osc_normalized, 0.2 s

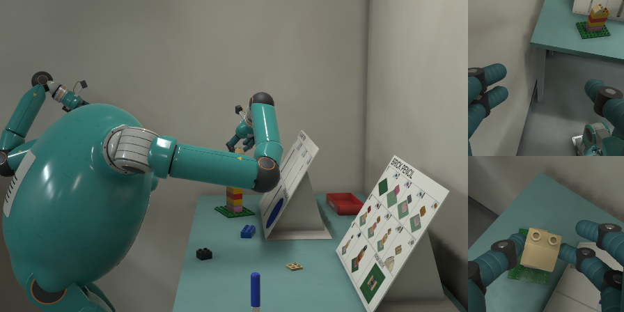R 480 89 226, -4 75 -66, 95 23 21, 35, tips 0 -26 148, 12 35 147, -12 16 146. L 88 410 304, 80 -15 -58, -18 -98 0, 72, tips 0 45 145, 12 -44 147, -12 -44 147. Base. Camera -225 -1792 548, 34 93 -17, 94 -34 -1

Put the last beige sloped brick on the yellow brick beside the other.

[-0.011, 0.087, -0.239, 0.014, 0.002, 0.054, 0.69, 0.000, 0.000, 0.000, 0.000, 0.000, 0.000, 0.000, 0.000, 0.000, 0.000, 0.000, 0.000, 0.000, 0.000, 0.000, -0.14, 0.000, 0.000, 0.000, 0.000, 0.000, 0.000, 0.000, 0.000, 0.000, 0.000, 0.000, 0.000]
